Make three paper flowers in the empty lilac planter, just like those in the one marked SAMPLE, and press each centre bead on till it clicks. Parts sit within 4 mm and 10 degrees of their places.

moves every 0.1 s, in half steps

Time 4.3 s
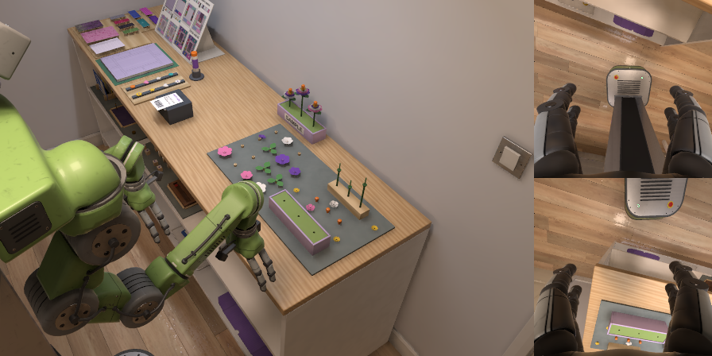C544 R488752431502600501424501565126t518426647i518574647m482574647r482426647e432717386 L414754470500600499577499437126t518574647i518426647m482426647r482574647e345711443

R499498498 L499500498
B504501498
B514505492
B527510484
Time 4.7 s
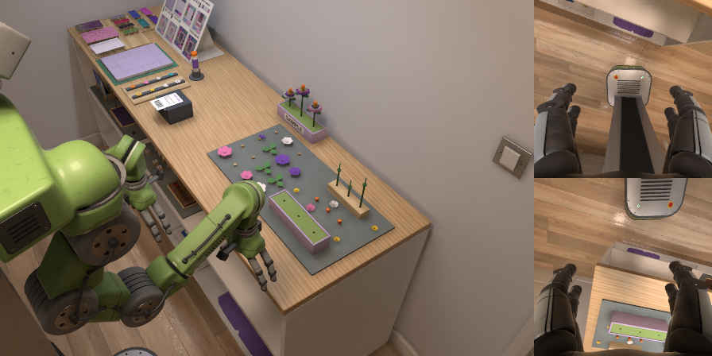C544 R489751431502600502425501566126t518426647i518574647m482574647r482426647e433717388 L416754471500600500576500436126t518574647i518426647m482426647r482574647e346711446

B539514477
R504504515 B548517472
B554518469
L503500506 B554518468
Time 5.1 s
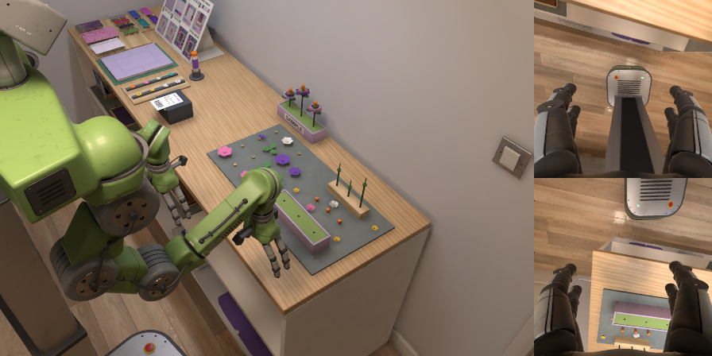C544 R500752444502600501430501572126t518426647i518574647m482574647r482426647e439717402 L430755489500600499571499430126t518574647i518426647m482426647r482574647e357711466

B549517470
B540515475
B529510482
B516505491
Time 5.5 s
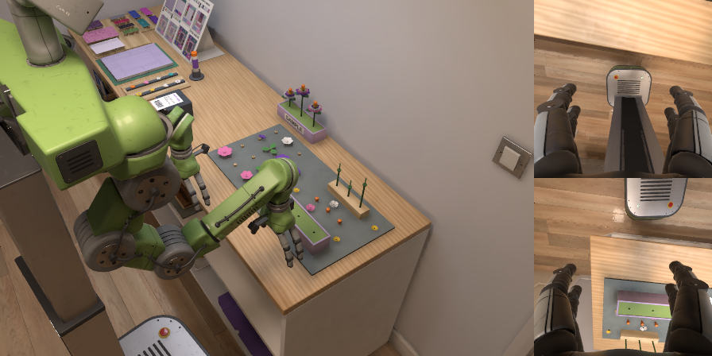C544 R508752451502600500435501576126t518426647i518574647m482574647r482426647e445717414 L442755501500600499566499425126t518574647i518426647m482426647r482574647e368711485

hold
B501501500
B501501499
B503501498
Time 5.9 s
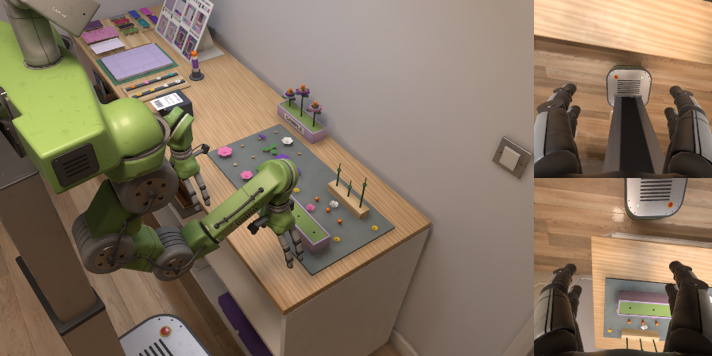C544 R508751450502600501435501576126t518426647i518574647m482574647r482426647e446717416 L441754500500600499566500425126t518574647i518426647m482426647r482574647e369711486

B504501498
B505502497
B506502497
B506502496
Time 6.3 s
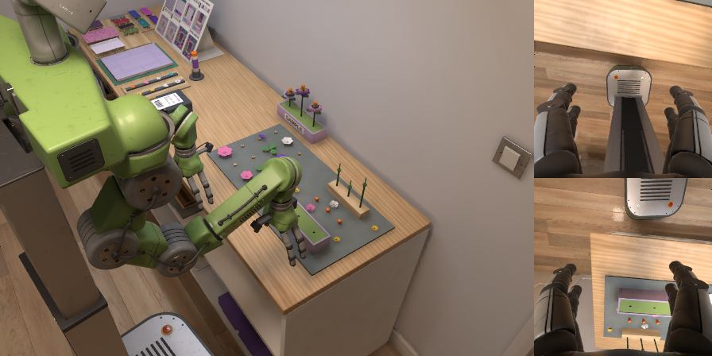C544 R510752452502600501436501577126t518426647i518574647m482574647r482426647e447717417 L444754503500600499565499424126t518574647i518426647m482426647r482574647e371711488

B507503496
B507503495
B508503495
B509503495
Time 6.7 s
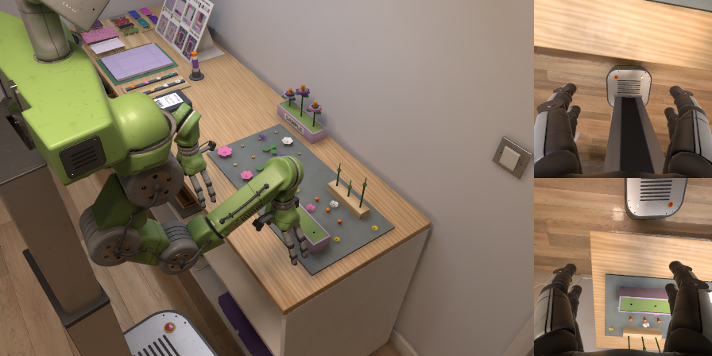C544 R511752453502600501437501578126t518426647i518574647m482574647r482426647e448717419 L446754505500600499564499424126t518574647i518426647m482426647r482574647e373711491

B510504495
B510504494
B510504494
B510503494
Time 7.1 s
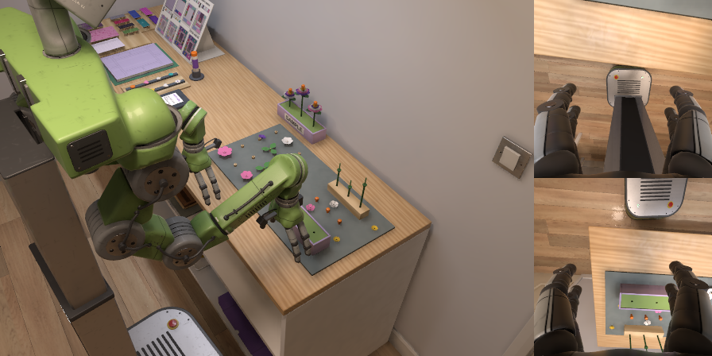C544 R514752455502600501438501579126t518426647i518574647m482574647r482426647e450717422 L449754508500600499563499422126t518574647i518426647m482426647r482574647e376711496

B510503494
B511504493
B511504493
B511504494
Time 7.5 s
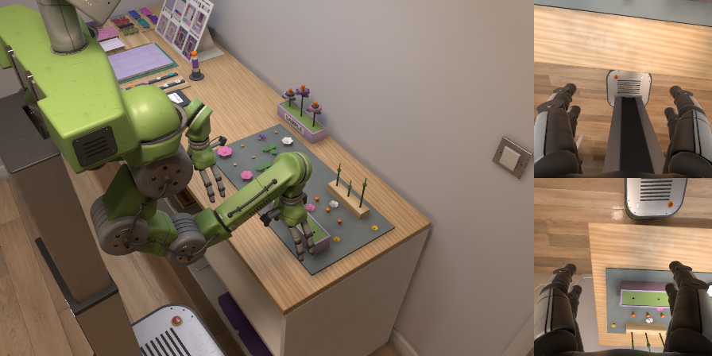C544 R516752457502600501440501580126t518426647i518574647m482574647r482426647e452717425 L453754511500600499562499421126t518574647i518426647m482426647r482574647e379711500

B510504494
B510504494
B510504494
B510504494
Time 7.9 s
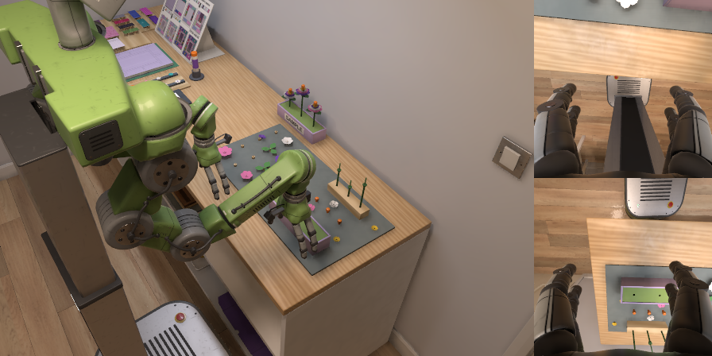C544 R519752459502600501441501581126t518426647i518574647m482574647r482426647e454717428 L456754514500600499560499420126t518574647i518426647m482426647r482574647e382711504

B509503494
B509503495
B508503496
B508503496
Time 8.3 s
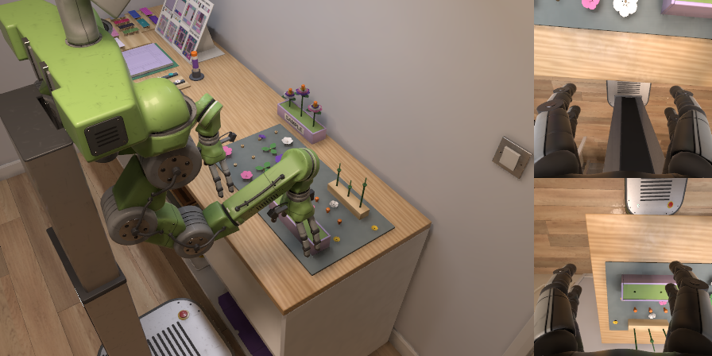C544 R521752460502600501442501582126t518426647i518574647m482574647r482426647e455717431 L459754516500600499559499419126t518574647i518426647m482426647r482574647e385711508

B507502496
B506502496
B505502497
B504502497
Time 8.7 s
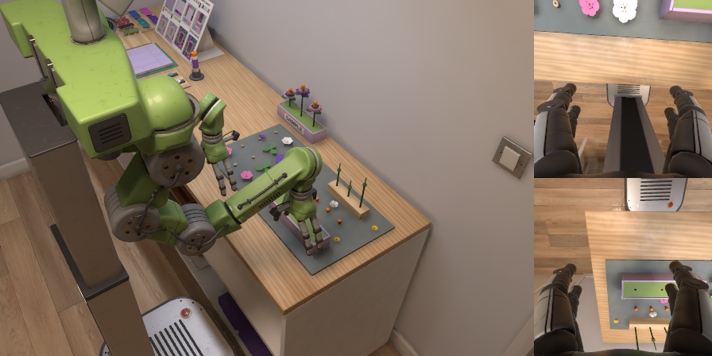C544 R523752461502600501443501582126t518426647i518574647m482574647r482426647e457717432 L461754518500600499558499419126t518574647i518426647m482426647r482574647e387711510

B503501498
B502501498
hold
hold
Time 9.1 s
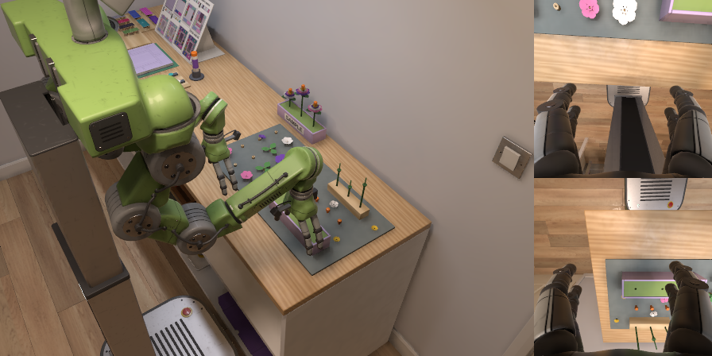C544 R523752461502600501443501582126t518426647i518574647m482574647r482426647e457717433 L462754518500600499558499419126t518574647i518426647m482426647r482574647e388711511

hold
hold
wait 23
R507498510500514500500t500505500i500495500m500495500r500505500
R515496523500528500500t500508500i500493500m500493500r500507500e523494512
